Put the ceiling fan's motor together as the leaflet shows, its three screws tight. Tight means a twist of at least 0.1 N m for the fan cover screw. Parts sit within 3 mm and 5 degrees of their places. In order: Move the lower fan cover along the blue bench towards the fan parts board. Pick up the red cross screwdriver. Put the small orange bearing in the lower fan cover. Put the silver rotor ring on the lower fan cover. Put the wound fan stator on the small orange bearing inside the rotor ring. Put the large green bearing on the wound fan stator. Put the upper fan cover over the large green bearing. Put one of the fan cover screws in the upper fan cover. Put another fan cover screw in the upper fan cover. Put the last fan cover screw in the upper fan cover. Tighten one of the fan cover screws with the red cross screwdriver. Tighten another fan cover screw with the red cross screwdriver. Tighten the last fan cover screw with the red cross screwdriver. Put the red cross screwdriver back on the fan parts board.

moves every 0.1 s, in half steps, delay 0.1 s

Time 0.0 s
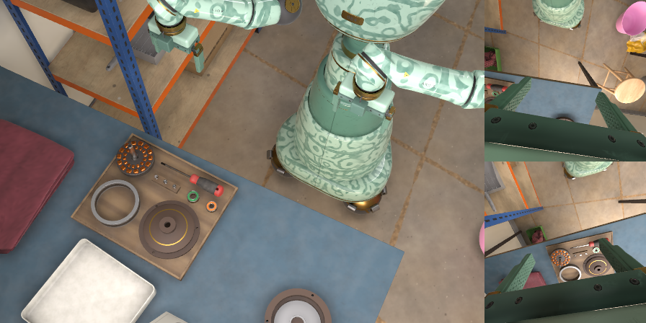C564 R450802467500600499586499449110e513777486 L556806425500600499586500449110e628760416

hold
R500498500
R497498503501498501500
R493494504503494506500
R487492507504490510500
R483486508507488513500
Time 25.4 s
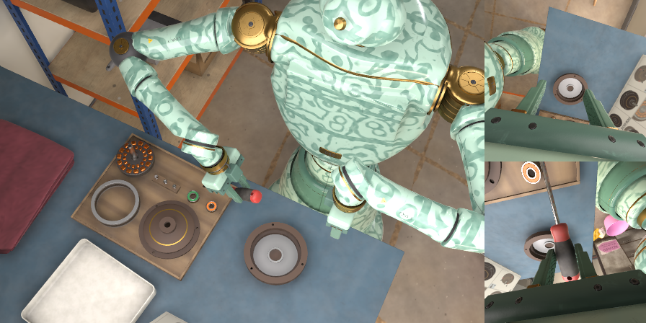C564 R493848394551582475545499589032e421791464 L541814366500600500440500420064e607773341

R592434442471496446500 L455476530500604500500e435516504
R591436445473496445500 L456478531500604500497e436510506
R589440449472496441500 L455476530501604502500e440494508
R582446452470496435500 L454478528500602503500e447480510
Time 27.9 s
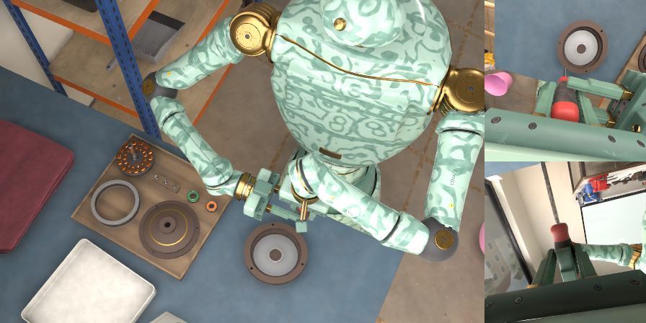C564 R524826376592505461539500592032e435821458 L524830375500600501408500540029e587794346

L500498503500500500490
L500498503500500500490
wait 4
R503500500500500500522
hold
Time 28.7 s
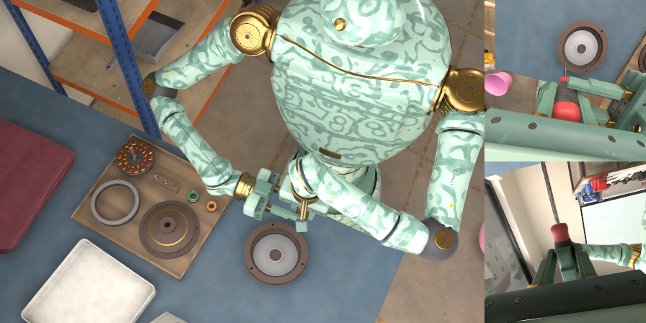C564 R524826376592505462538500592047e435821458 L524830376500600501408500540029e587794346

hold
hold
R485498507
R461496518
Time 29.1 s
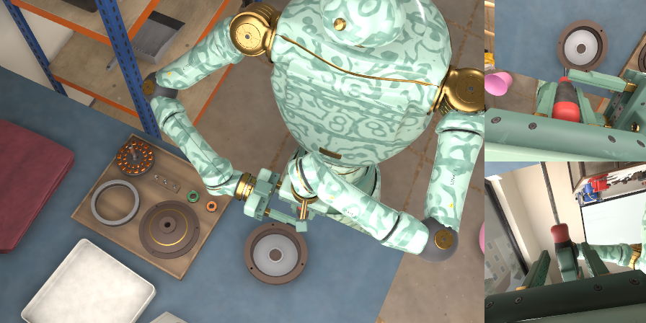C564 R523826376592505462538500592054e435821459 L524830376500600501408500540029e587794346

R444496528 L508482491
R436496532 L520452477
R445506527507500515492 L540436457
R462522519519498541500 L558446438
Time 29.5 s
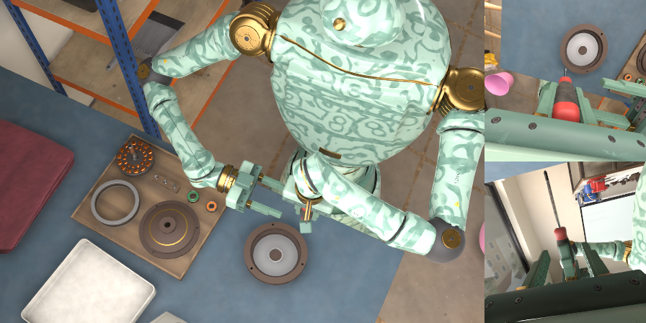C564 R510827383591514462539500592046e430815468 L530821369500600501408499540029e592787344

R468536514526498560495 L571460425
R461544515530500568500 L577464423
R449556522531500570500 L577464423
R429568529529502571500 L573462421e587462501
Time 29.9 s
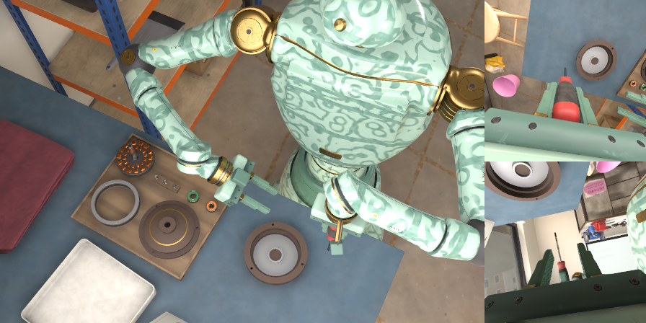C564 R503836386577556469538499593041e423798464 L544815355499600501408499540029e611781341

R416576532528502569500 L572462420e583458507
R413578534528500566500 L573462421e576464510
R412578537529500561500 L559470439e556474510
R411578538525500556500 L531484468e528484506
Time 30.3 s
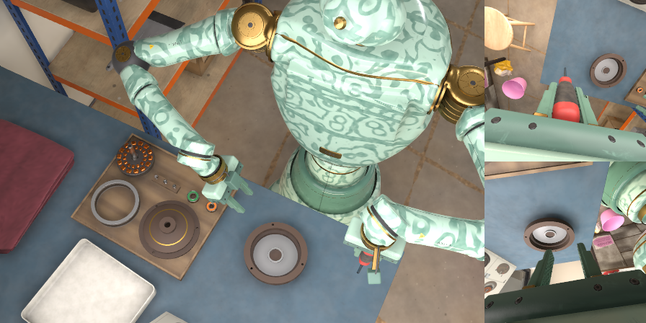C564 R483854393537592485539499592041e422794461 L559807339500600501408499540029e626774343

R412578540523500553500
R416580539523500550500
R434578533519500541500
R457576523514498527500
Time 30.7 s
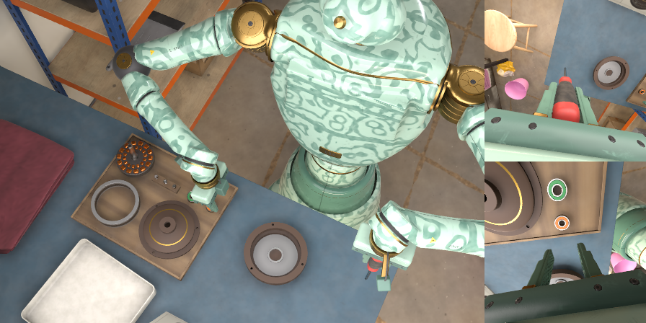C564 R468868399508600497540500592041e423796458 L559807339500600501408500540029e627773343

R478560514508498514500
R493530508
hold
hold
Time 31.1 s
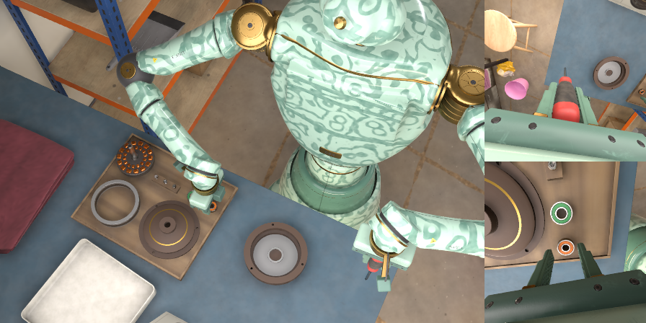C564 R465876401502600500539499592041e424799457 L559807339500600501408500540029e627773343

hold
R503514500
R504526502
R504522502
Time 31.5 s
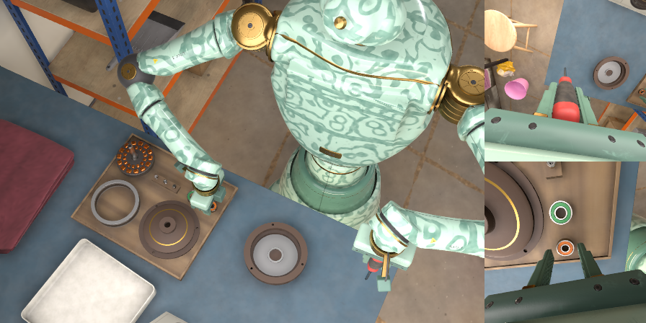C564 R465879401502600501539499592041e425801456 L559807339500600501408500540029e627773343

R500510500
hold
hold
R501500502500500500460
hold
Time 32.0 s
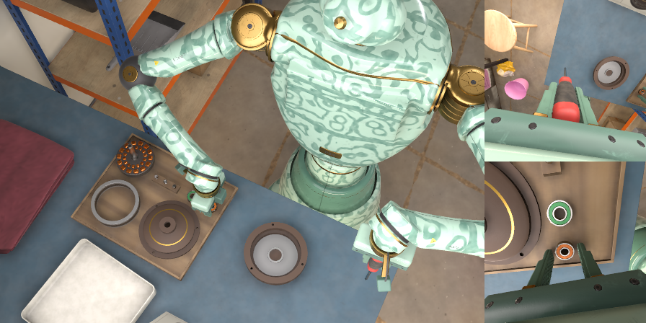C564 R465880401502600500539499592041e425801456 L559807339500600501408500540029e627773343

hold
hold
R500496500
R500488500
R498478501
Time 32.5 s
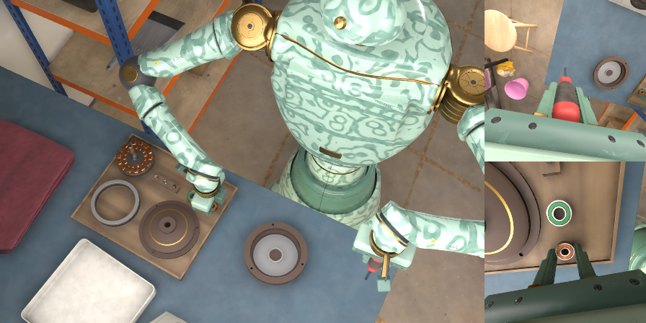C564 R465880401502600501539499592030e425801456 L559807339500600501408500540029e627773343

R498482501
hold
hold
hold
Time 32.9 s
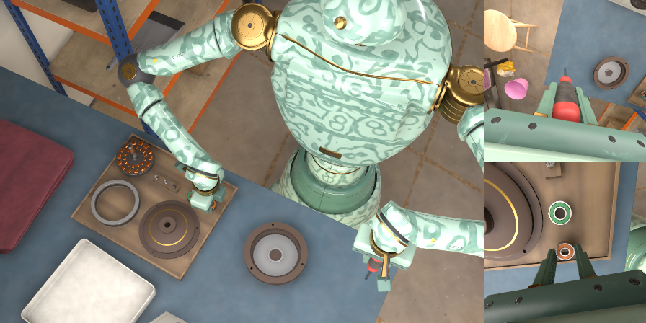C564 R465877401502600501539499592030e424800456 L559807339500600501408500540029e627773343

R519468488
R538444474
R562454452
R582482439
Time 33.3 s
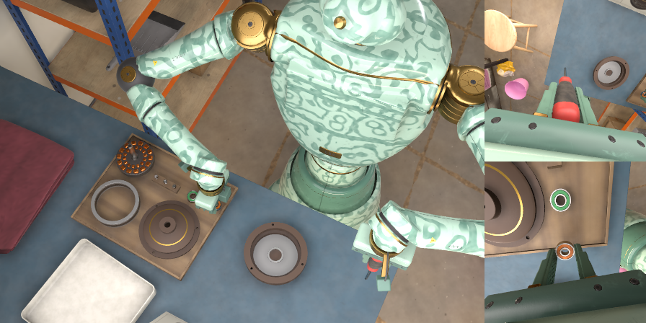C564 R472870396502600500539499592030e426799449 L559807339500600501408500540029e627773343

R592494429
R593494424498500501500
R590494423
R590496426
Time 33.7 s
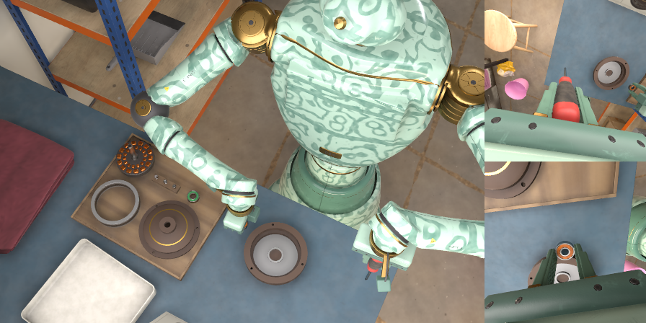C564 R492869380501600501539499592030e437803426 L559807339500600501408500540029e627773343

R589498429
R584504435
R555520457
R523536480
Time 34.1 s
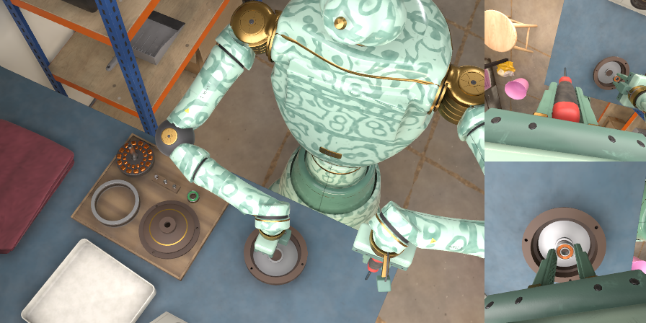C564 R508870367501600501539499592030e452805412 L559807338500600501408500540029e627773343

R503546498
R498546501
R498530501
hold
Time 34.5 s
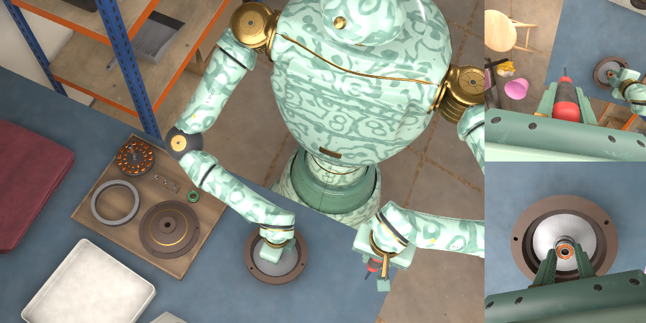C564 R508879367501600500539499592030e455810413 L559807339500600501408500540029e627773343

hold
hold
hold
R500506500
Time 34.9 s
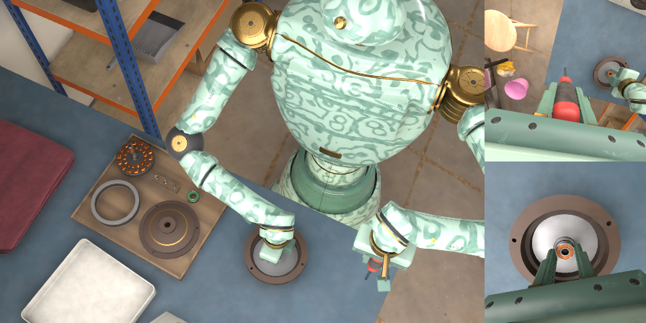C564 R508879367501600500539499592030e454810413 L559807339500600501408500540029e627773343

R500514500
hold
hold
hold
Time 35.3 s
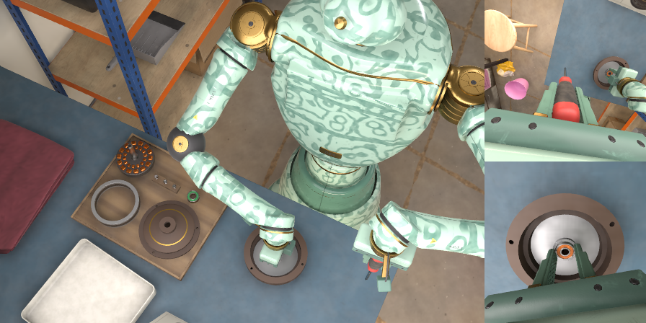C564 R508881367501600500539499592030e455812413 L559807338500600501408500540029e627773343

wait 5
R498500501500500500515
R498500501500500500509
hold
hold
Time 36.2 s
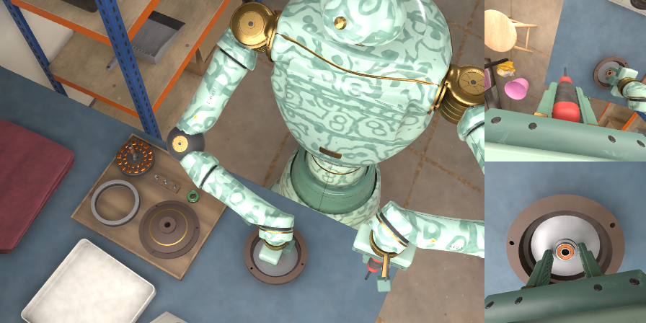C564 R508881367501600500539499592039e455812414 L559807339500600501408500540029e627773343

R500478500
R497440500
R476426508500500500503
R445442524
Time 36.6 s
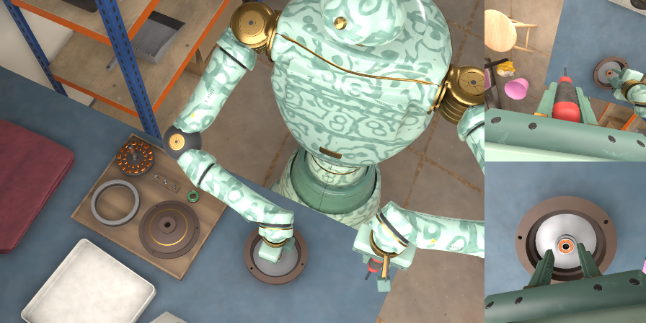C564 R506872367501600500539500592041e451806413 L559807338500600501408500540029e627773343

R417468533503500500506
R398488535
R388496535500500500504
R388498535
